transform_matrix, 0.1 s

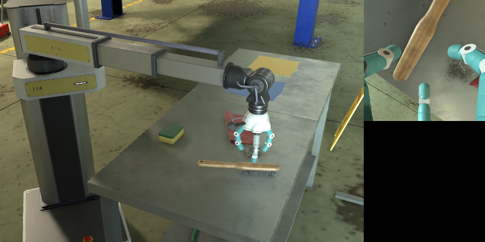R 681 604 80, -1 0 -100, -91 41 1, 71, tips 0 -43 147, 38 22 147, -38 22 147. Camera 1637 34 792, -83 28 -48, 32 95 0
matrix: -0.413 -0.910 -0.009 0.681 -0.911 0.413 0.003 0.604 0.000 0.009 -1.000 0.080; gripper: 0.071; thumb: 0.000 -0.043 0.147; index: 0.038 0.022 0.147; middle: -0.038 0.022 0.147

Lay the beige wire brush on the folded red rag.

matrix: -0.404 -0.915 -0.007 0.687 -0.915 0.404 0.002 0.600 0.001 0.007 -1.000 0.081
